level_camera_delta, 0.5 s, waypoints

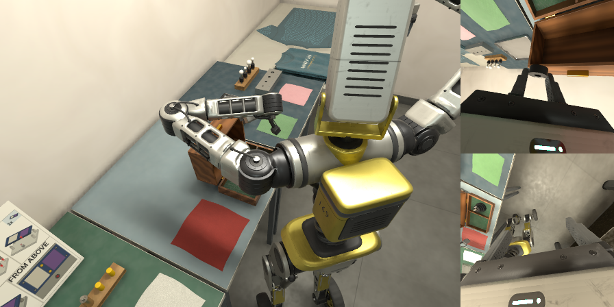R 465 441 859, 0 100 0, 97 0 24, 110. L 20 661 803, -35 70 62, -87 0 -49, 35. Base. Camera 910, -5 73 68, 100 6 0

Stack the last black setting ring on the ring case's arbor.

R500500500500500500500 L536593481500507499490 B500500500
